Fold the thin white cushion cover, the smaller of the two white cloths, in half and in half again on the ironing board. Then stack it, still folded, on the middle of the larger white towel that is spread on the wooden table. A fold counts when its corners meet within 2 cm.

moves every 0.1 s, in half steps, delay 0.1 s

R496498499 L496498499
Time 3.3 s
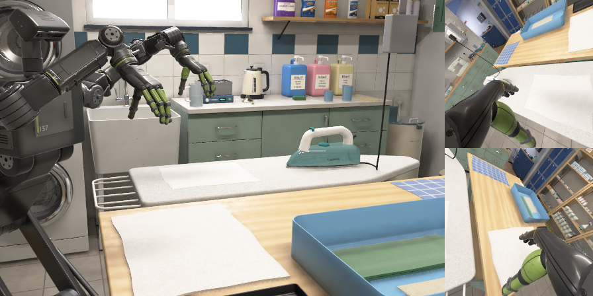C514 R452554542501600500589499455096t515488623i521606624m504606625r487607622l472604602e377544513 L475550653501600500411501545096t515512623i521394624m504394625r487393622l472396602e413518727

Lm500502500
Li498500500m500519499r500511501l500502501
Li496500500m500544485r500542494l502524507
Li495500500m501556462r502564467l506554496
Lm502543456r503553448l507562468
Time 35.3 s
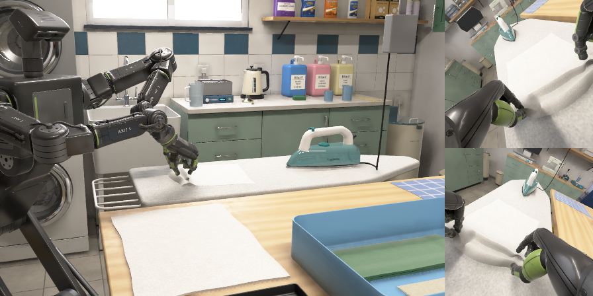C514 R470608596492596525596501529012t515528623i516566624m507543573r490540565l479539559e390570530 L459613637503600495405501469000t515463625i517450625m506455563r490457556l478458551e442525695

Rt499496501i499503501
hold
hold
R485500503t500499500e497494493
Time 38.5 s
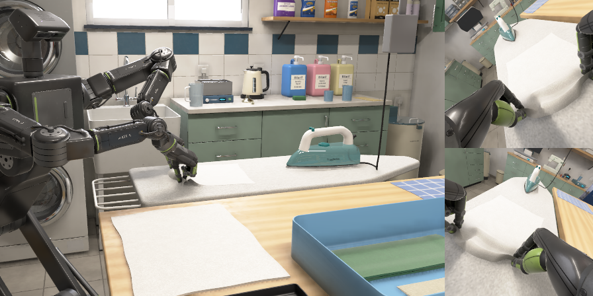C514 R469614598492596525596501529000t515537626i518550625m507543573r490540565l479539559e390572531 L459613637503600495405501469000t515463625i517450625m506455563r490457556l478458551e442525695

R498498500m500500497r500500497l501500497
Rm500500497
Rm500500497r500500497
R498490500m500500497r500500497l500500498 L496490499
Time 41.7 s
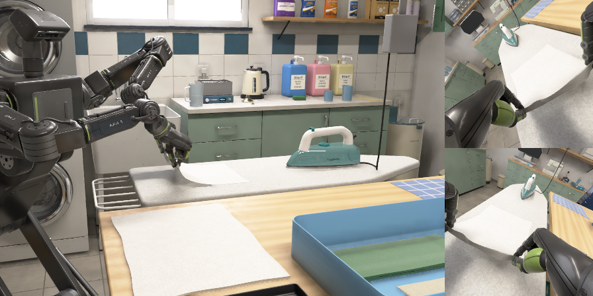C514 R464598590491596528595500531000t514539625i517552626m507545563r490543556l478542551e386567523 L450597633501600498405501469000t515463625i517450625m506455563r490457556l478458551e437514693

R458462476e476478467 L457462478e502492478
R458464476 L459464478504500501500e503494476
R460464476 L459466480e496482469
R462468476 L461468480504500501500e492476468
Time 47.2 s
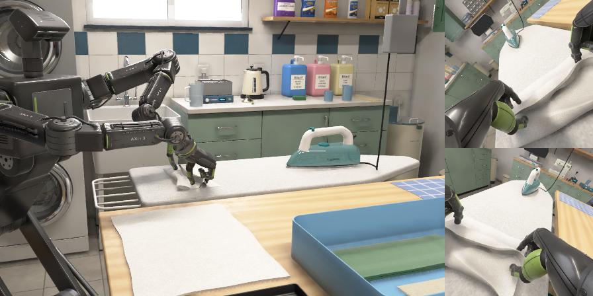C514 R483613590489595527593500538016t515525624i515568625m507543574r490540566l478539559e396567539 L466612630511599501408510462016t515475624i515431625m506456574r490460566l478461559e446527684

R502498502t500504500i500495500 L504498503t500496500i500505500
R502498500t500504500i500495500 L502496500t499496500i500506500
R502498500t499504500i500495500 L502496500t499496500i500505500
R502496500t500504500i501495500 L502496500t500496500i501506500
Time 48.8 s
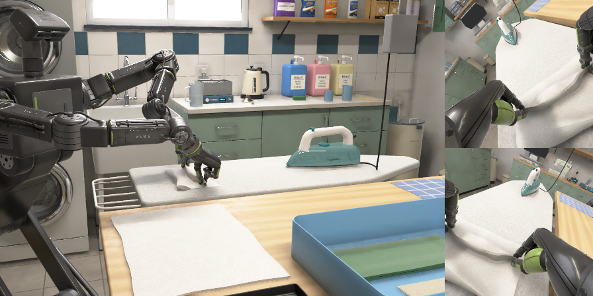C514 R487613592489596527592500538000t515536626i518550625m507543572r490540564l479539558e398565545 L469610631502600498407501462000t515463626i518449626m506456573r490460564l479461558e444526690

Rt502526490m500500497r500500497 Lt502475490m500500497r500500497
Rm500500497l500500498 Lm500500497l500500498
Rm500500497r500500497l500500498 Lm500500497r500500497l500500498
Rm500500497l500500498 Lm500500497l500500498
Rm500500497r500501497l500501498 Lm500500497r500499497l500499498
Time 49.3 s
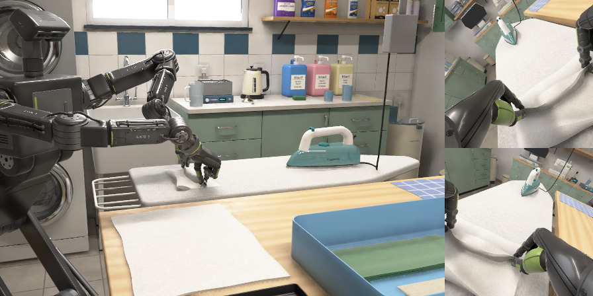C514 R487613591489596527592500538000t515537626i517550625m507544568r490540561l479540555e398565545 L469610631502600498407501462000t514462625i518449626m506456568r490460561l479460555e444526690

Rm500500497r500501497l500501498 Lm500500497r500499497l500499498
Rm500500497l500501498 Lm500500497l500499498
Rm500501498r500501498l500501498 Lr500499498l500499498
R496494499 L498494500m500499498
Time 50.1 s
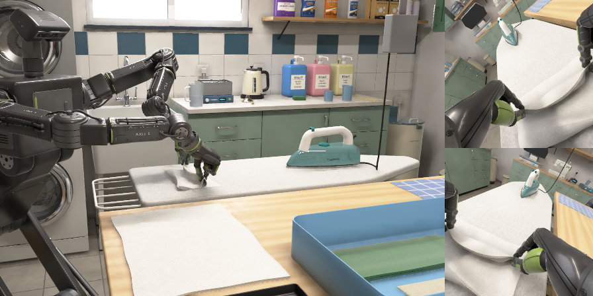C514 R486609592489596527592500538000t515537626i517550625m507545563r490542556l478542551e398563543 L469607631501600498407500462000t513461625i518449625m506455563r490458556l478458551e443525691

R470434488r500501500 L468436496
R462438485e482466458 L461442491504500501500r500499500e488474500
R454446483e477468451 L454450487
R449454480e471474450 L448458484504500501500
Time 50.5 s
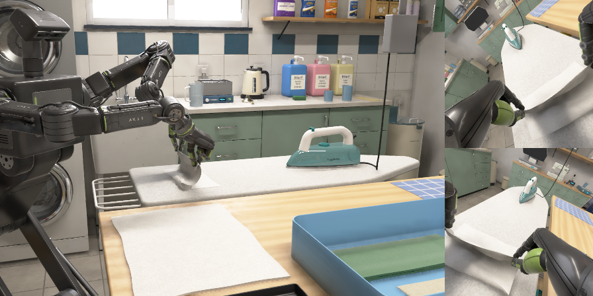C514 R480596589489596527593500538000t515537626i517550625m507545563r490543556l478542551e395556535 L462595631501600500407501462000t512461625i518450625m506455563r489457556l478458551e440518692

R441464477e467482447 L443470481
R438476474e458490443 L437482480504500503500
R438496474e459498447 L437500480504500503500
R440516474 L443518479e513506452
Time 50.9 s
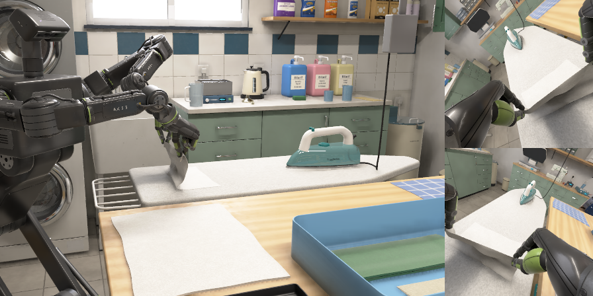C514 R469589585489596527593500538000t515537626i517550625m507545563r490543556l478542551e387552523 L451588627500600502407501462000t512461625i518450625m506455563r490457556l478458551e438512686

R453536479 L454538485504500503500e535546458
R470548484 L469548490e547576468
R485548491 L484546497502500502500e540576483
R495536495 L494536501502500502500e525558488
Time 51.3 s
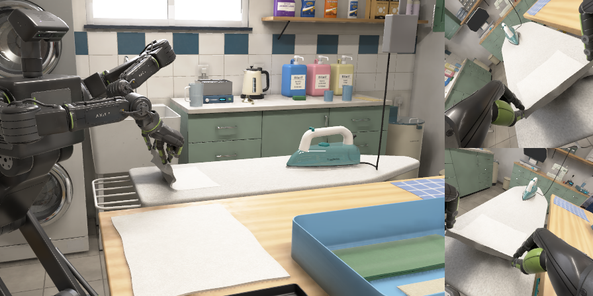C514 R459595581489596527593500538000t515537626i517550625m507545563r490543556l478542551e380555514 L441595623499600504407501462000t512461625i518450625m506455563r490457556l478458551e444520677

R498518498 L497520504502500500500e513530496
R498506498
L496500501
hold
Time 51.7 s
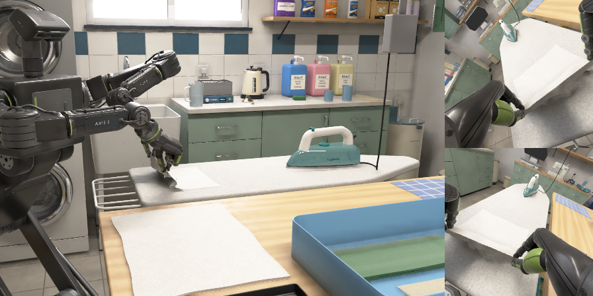C514 R458600581489596527592500538000t515537626i517550625m507545563r490543556l478542551e379557514 L441600623498600505407500462000t512461625i518450625m506455563r490457556l478458551e447527676

hold
hold
hold
hold
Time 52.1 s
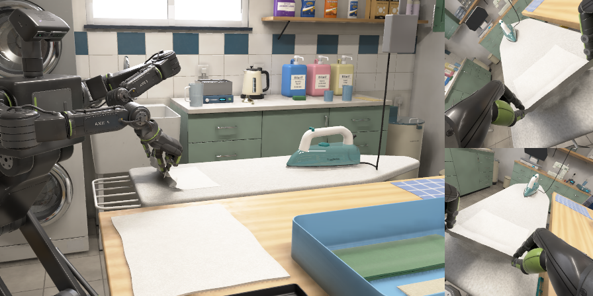C514 R458600581489595527592500538000t515537626i517550625m507545563r490543556l478542551e379557514 L440600623499600505407500462000t511461625i518450625m506455563r490457556l478458551e447527675

hold
hold
hold
hold
hold
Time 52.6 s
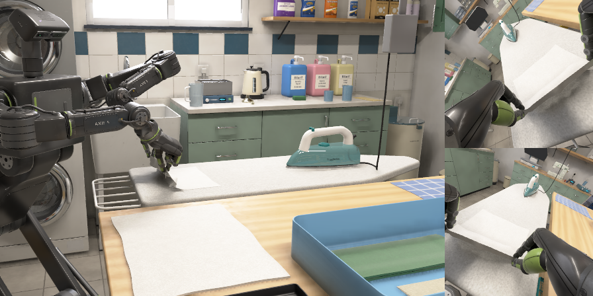C514 R458600581489595527592500538000t515537626i517550625m507545563r490543556l478542551e379557514 L440600623498600505407500462000t511461625i518450625m506455563r490457556l478458551e447527675

hold
hold
hold
hold
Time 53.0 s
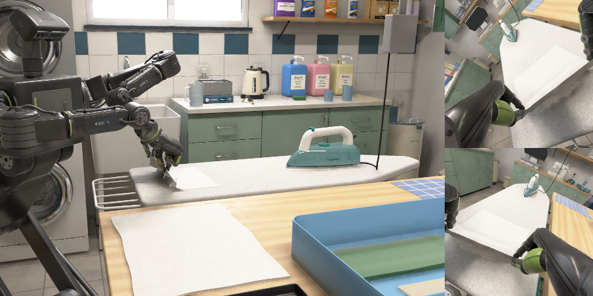C514 R458600581489595527592500538000t515537626i517550625m507545563r490543556l478542551e379557514 L440600623498600505407500462000t511461625i518450625m506455563r490457556l478458551e447527675

hold
hold
hold
hold
hold
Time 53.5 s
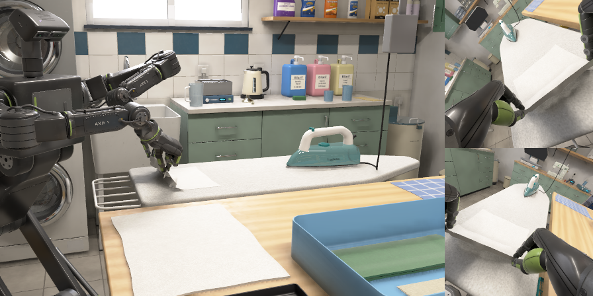C514 R458600581489595527592500538000t515537626i517550625m507545563r490543556l478542551e379557514 L440600623498600505407500462000t511461625i518450625m506455563r490457556l478458551e447527675

hold
hold
hold
hold
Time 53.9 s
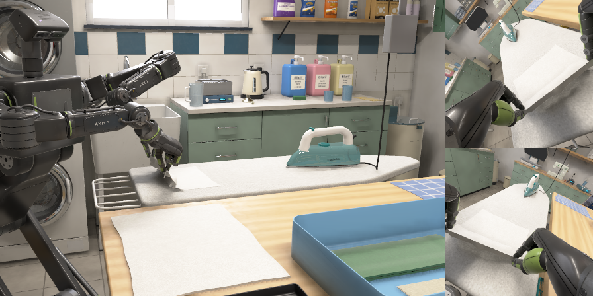C514 R458600581489595527592500538000t515537626i517550625m507545563r490543556l478542551e379557514 L440600623498600505407500462000t511461625i518450625m506455563r490457556l478458551e447527675

hold
hold
hold
hold
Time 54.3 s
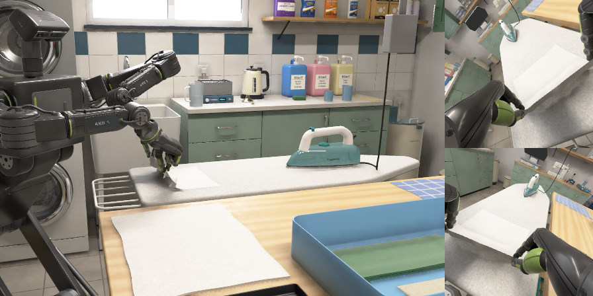C514 R458600581489595527592500538000t515537626i517550625m507545563r490543556l478542551e379557514 L440600623498600505407500462000t511461625i518450625m506455563r490457556l478458551e447527675

hold
hold
hold
hold
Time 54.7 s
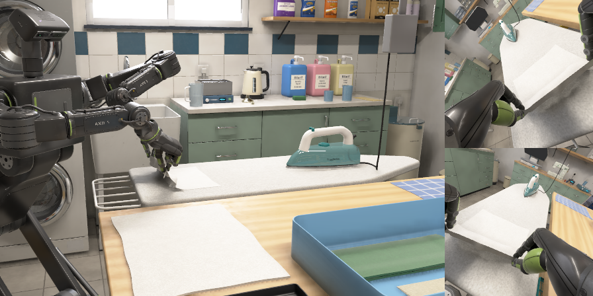C514 R458600581489595527592500538000t515537626i517550625m507545563r490543556l478542551e379557514 L440600623498600505407500462000t511461625i518450625m506455563r490457556l478458551e447527675

hold
hold
hold
hold
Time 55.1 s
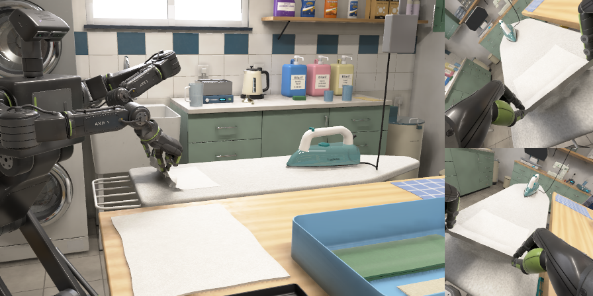C514 R458600581489595527592500538000t515537626i517550625m507545563r490543556l478542551e379557514 L440600623498600505407500462000t511461625i518450625m506455563r490457556l478458551e447527675

hold
hold
hold
hold
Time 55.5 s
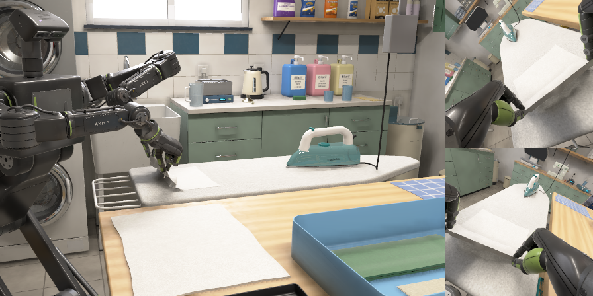C514 R458600581489595527592500538000t515537626i517550625m507545563r490543556l478542551e379557514 L440600623498600505407500462000t511461625i518450625m506455563r490457556l478458551e447527675

hold
hold
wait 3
R512494500494500511500 L509494508495500513500e493494537
R525490507489500524500 L518490512489500524500e485488568
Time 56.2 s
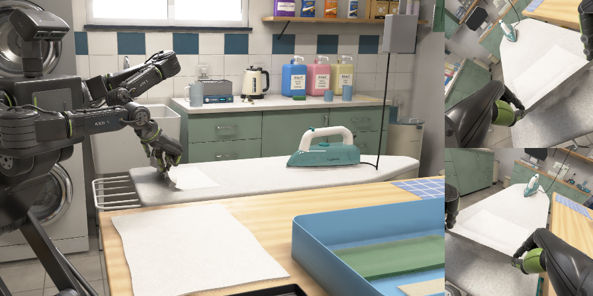C514 R458600581488595527592501538000t515537626i517550625m507545563r490543556l478542551e379557514 L440600623497600505407499463000t511461625i518450625m506455563r490457556l478458551e447527675

R536488513486500528500 L529488518486500528500e481490580
R540490516486500528500 L535492519486500528500e481496576
R542496514489500524500 L541498520487500526500e481500566
R542504514491500517500 L543506520490500520500e484502552
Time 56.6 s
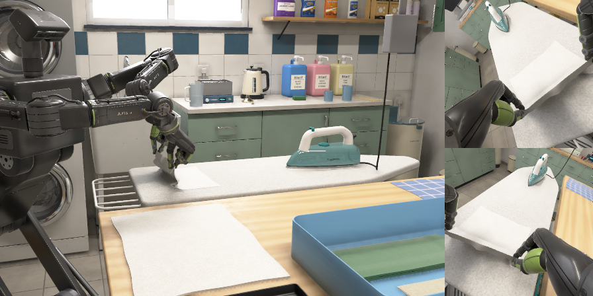C514 R465598584468593519590524537000t515537626i517550625m507545563r490543556l478542551e390552527 L446598625477597495410477463000t511461625i518450625m506455563r490457556l478458551e444525690

R542516514 L543516520492500511500e487504536
R542524514 L543524520e492500521
R540530514501500494500 L541530518e495494507
R539534511502500488500 L539534518498500498500e497498504
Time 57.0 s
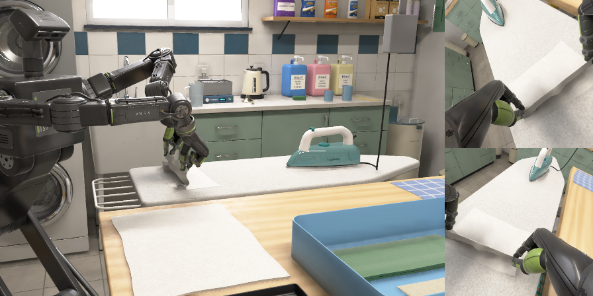C514 R474602588463592516588529536000t515537626i517550625m507545563r490543556l478542551e398553544 L456602629470595490412469465000t511461625i518450625m506455563r490457556l478458551e441525697

R535534511503500486500 L537532517499500496500e501508506
R531530510503500486500 L533528517499498494500
R527526509503500484500 L528526515
R521520506503500484500 L524522515498500498500e501506504
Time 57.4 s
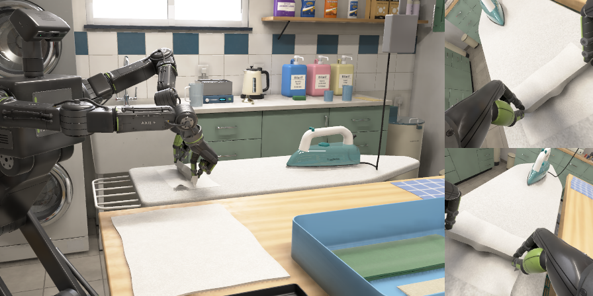C514 R482609591471594518590520537000t514537626i517550625m507545563r490543556l478542551e401558552 L464608632472595489411470464000t511461625i518450625m506455563r490457556l478458551e441525698

R516514503505500487500 L520516512498500498500e498496502
R512510502504502489500 L515510509e498496500
R508506500502502492500 L509506508498498498500e500502502
R504502499501500494500 L505504505e499502506
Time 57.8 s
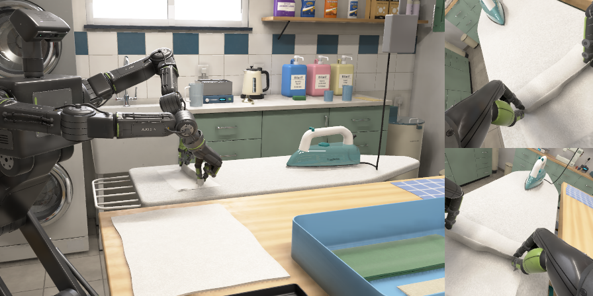C514 R486612593479595521592512538000t514537626i517550625m507545563r490543556l478542551e401561553 L468611634473596488411471464000t510461624i518450625m506455563r490457556l478458551e441525698

hold
hold
hold
hold
R499500496501500494500t502522491i503481491m500500501 L497498506504500491500t506481493i502518492m500500501
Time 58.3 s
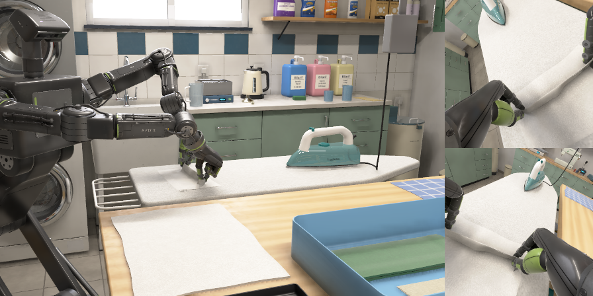C514 R487613593481596522592510538000t514537626i517550625m507545563r490543556l478542551e401561553 L468612634474596487411471464000t510461624i518450625m506455563r490457556l478458551e441526698

R498500498504500489500t501508496i500496497m500499505r500498504l501498502 L492496509508500481500t506494497i500504497m500501505r500502504l501502503
R499500496505502485500t501493499i498514501m500499509r500496506l501498506 L495496507508502477500t505510499i497483501m500501509r500503508l501502506
R501498496505502483500t501487499i498518500m499501508r500498505l501498507 L497500504511502476500t505515500i497480501m500499508r500502506l501502507
R500498498505500485500t500485500i498521500m500500503r500500503 L502500502511500476500t503517500i497480499m500500506l500501505
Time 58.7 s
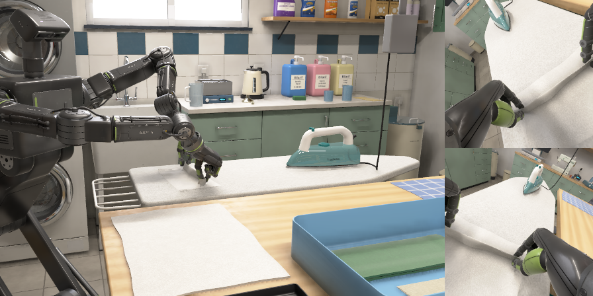C514 R487613593487596524593503538000t515537624i517552625m507544567r490541559l479540553e399563548 L468611635484598491409482463000t512462624i517447625m506456567r490459560l479460554e440524697

R500498502507500485500t500490500i499512500m500500502r500500502l500499503 L502498502508500477500t500510500i499491499m500500502r500500502l500501503
R502498502507500485500t500497500i500504500m500500502r500500502l500500502 L502498502508500477500t500503500i500498499m500501501r500500502
R502496502507500485500r500500502 L500498500508500477500m500501501r500500502
R502494502507500485500m500500502r500500502 L500498500508500477500r500500502
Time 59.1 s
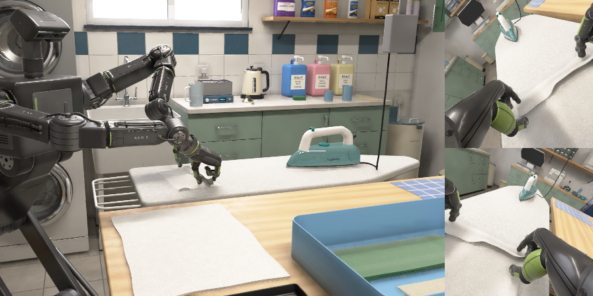C514 R489613593498596528592491538020t515523624i515571625m507544572r490540563l479539559e397566542 L470611636501600498407500463019t515477624i515429625m506456573r490460564l478461559e442522691

R500496500507500485500r500500502 L500496500510500478500
R500496500505500485500m500499501 L498496500510500478500e514514470
R500496500505500487500 L498498500508500477500e518528481
R500496502503500493500 L500498500
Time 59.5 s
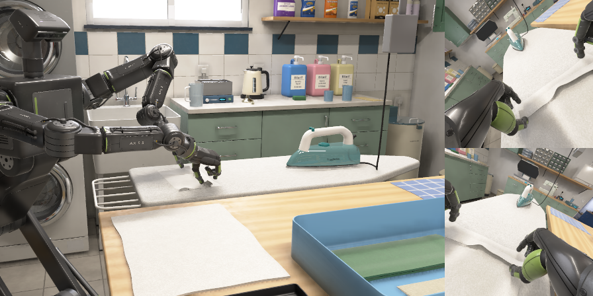C514 R490612594509594532590479537019t515523624i515570625m506544574r490540566l479539560e395568538 L471611636518598505409519463018t515477624i515430625m506457574r490460566l478461559e444522684

R502498502 L502498502
L504498503500500498500
R500498502 L502498502
hold
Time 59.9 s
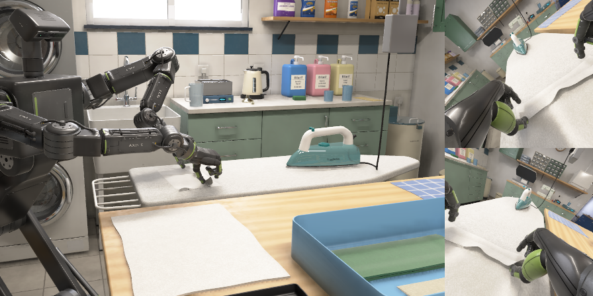C514 R491612594512593534590475537019t515523624i515570625m506543574r490540566l479539560e394569538 L472611637524597507410525464018t515477624i515430625m506457574r490460566l478461559e445525684

hold
hold
R494496499501500496500 L494498497503500496500
R494496499503500494500 L491500494503500494500
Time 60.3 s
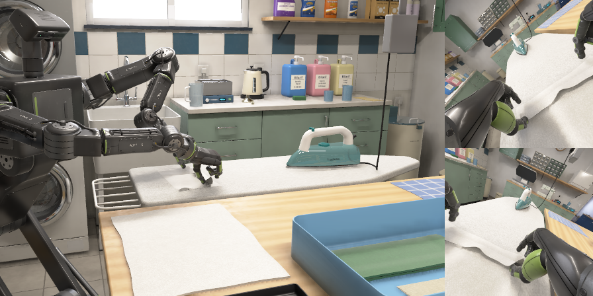C514 R491612594512593534590475537019t515523624i515570625m506543574r490540566l479539560e395569538 L472611637525597507410525464018t515477624i515430625m506457574r490460566l478461559e445525684

L495500495
R496496497500500498500 L504498501
R500496502 L507496505
R504496503 L507496505
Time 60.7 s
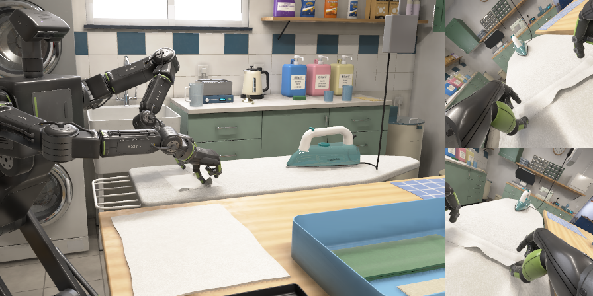C514 R491612594514593535589473536019t515523624i515570625m506543574r490540566l479539560e394570537 L472612636527596508411528464018t515477624i515430625m506457574r490460566l478461559e446525682

R506494503 L507494503
R506494501 L506492501
R506490503 L506492501
R507488503 L507490503
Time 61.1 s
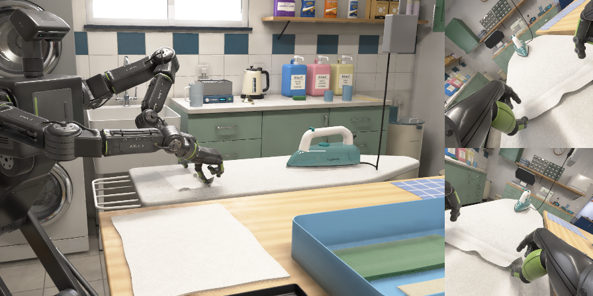C514 R493611595514593535589473536019t515523624i515570625m506543574r490540566l479539560e395570539 L474611637527596508411528464018t515477624i515430625m506457574r490460566l478461559e445525683

R509488506 L511488506
R511490506 L511488506
R513490507 L513490505
R513490505 L513492505
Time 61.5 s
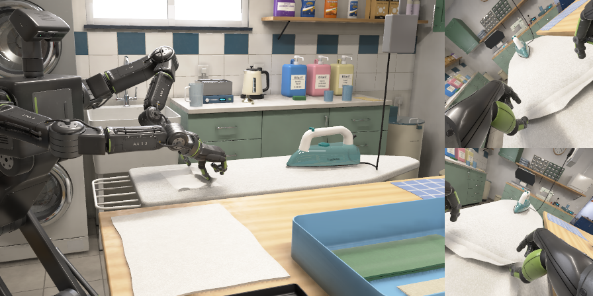C514 R496609596514593535589473536019t515523624i515570625m506543574r490540566l479539560e396569542 L477609639526596508411528464018t515477624i515430625m506457574r490460566l478461559e444524686

R513494507 L515494505
R515496507 L517496507
R517496507 L517496507
R515494507 L515494507
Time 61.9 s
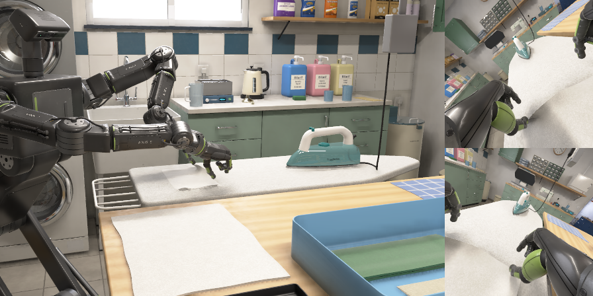C514 R499609598514593535589473536019t515523624i515570625m506543574r490540566l479539560e399569549 L481608640526596508411528464018t515477624i515430625m506457574r490460566l478461559e444524688

R511486506 L513486507
R507476503 L509476504
R502466502 L502468500
R494464499 L496466497
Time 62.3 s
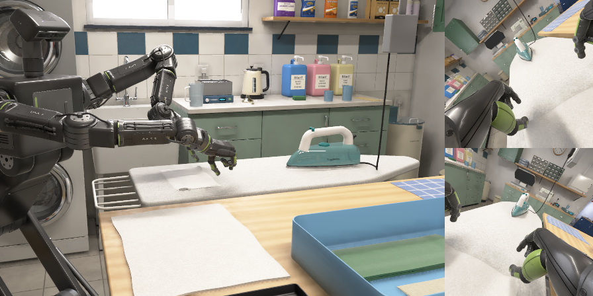C514 R503605599514593535589473536019t515523624i515570625m506543574r490540566l479539560e401567556 L484605641526596508411528464018t515477624i515430625m506457574r490460566l478461559e442523690

R493476497 L496476497
L496490499
hold
L498498500
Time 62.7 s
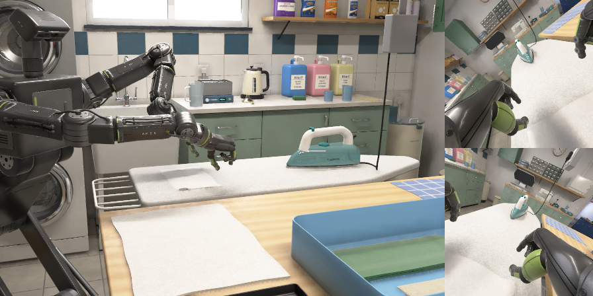C514 R502602599514593535589473536019t515523624i515570625m506543574r490540566l479539560e401564555 L484601641526596508411528464018t515477624i515430625m506457574r490460566l478461559e441521692

R496496501
hold
L496496499
R494496499 L496496499
hold
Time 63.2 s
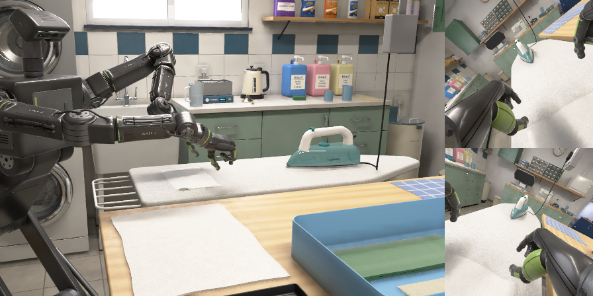C514 R502602599514593535589473536019t515523624i515570625m506543574r490540566l479539560e401564555 L484601641527596508411528464018t515477624i515430625m506457574r490460566l478461559e441521692

hold
hold
R484494497496490497500t500489500i500511500e498492489 L496494499502510500500t500511500i500489500
R473490493493480495500e495490475 L494492501503522505500
R463486489491474492500e491494464 L489490504503526507500
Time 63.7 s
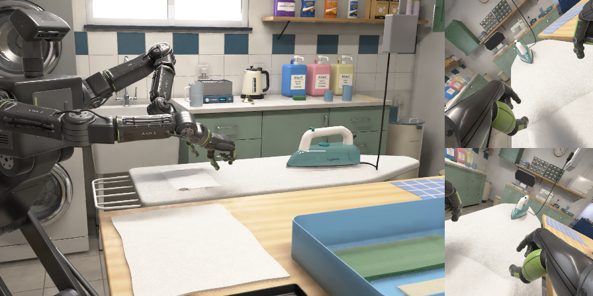C514 R501602599514593534588473539021t515522624i515572625m506543574r490540566l479539560e401564553 L484601641527596508410528467020t515478624i515428625m506457574r490460566l478461559e441520693

R455488491491472494500e487498461 L487490504501528504500
R450486495491470494500e485496461 L487490504503530505500
R450488496489470494500 L487490504503532507500
R449490500489470494500 L487490504503532507500
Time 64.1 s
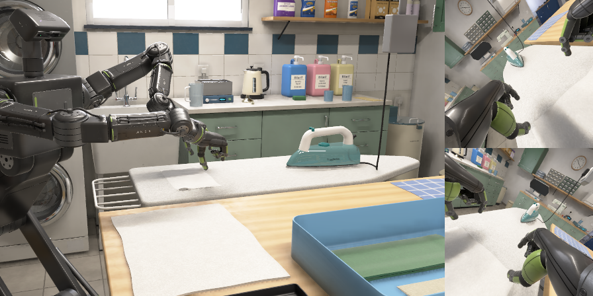C514 R493599597512595530577472558035t515513624i515581625m506543574r490540566l479539560e398562544 L482600642524597505404524487034t515487624i515419625m506457574r490460566l478461559e436520702

R450490507489468494500 L487490502503532507500
R451492511489466492500 L486492499503534507500
R453492513489468492500 L486494499503536507500
R452494517489468494500 L486494499504536509500
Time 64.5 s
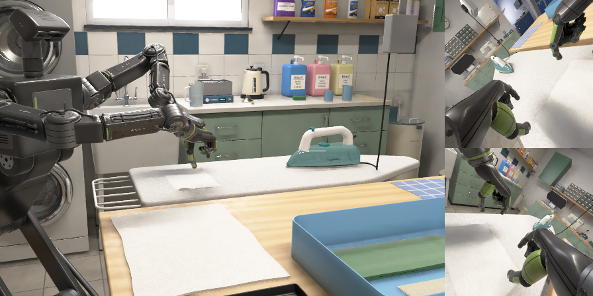C514 R483598598511596524559474576035t515513624i515581625m506543574r490540566l479539560e396563538 L479598643519598502403519512034t515487624i515419625m506457574r490460566l478461559e431522712

R453494522489466494500e502494500 L486496497504536509500
R457496524487466493500e501492504 L487500495503536507500
R458498527487466493500e504490509 L487502493503534507500
R457500531487466493500 L489504492505534507500e492504511
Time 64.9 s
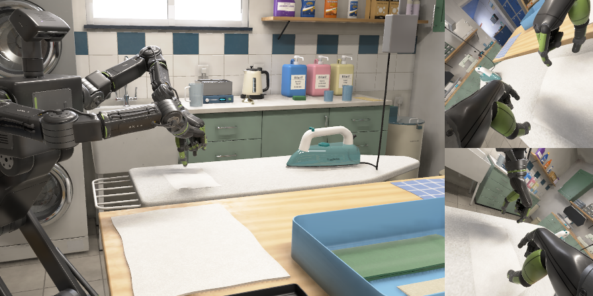C514 R473597602511598518537479590035t515513624i515581625m506543574r490540566l479539560e395562536 L476598642514599500409513538034t515487624i515419625m506457574r490460566l478461559e426524719

R459502531489466492500 L491506492505536507500
R463504534489466492500 L491506492504536509500
R464504538489466494500e513488527 L493506493504536509500
R466504538487468493500e513474527 L495508493503534507500
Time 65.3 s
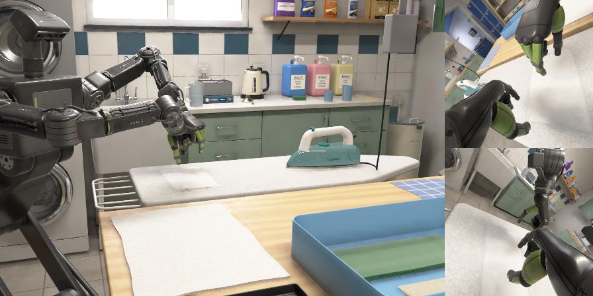C514 R465598609513598512512486598035t515513624i515581625m506543574r490540566l479539560e396561539 L475600641508600501421506561034t515487624i515419625m506457574r490460566l478461559e425523720

R470506537489468492500e515474529 L497508493503532507500
R470508537489470494500 L497510495503532507500
R472510539489470494500 L497508493503532505500
R474512542489472494500 L495510493503530505500
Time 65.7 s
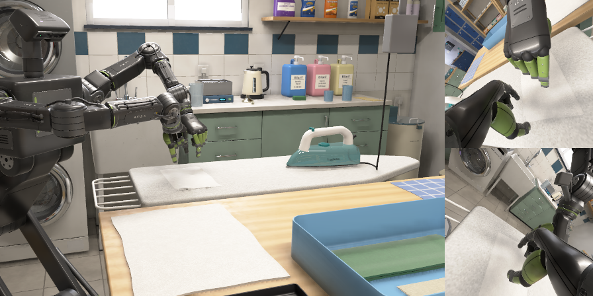C514 R459600617516598507487495599035t515513624i515581625m506543574r490540566l479539560e399556544 L474602639503600502439500579034t515487624i515419625m506457574r490460566l478461559e426521717

R478516541491474494500 L497510493503530507500
R481518537493476495500 L499510496503526507500
R483520533493478495500 L497508495501522504500
R487518524494488497500 L497506495502514502500
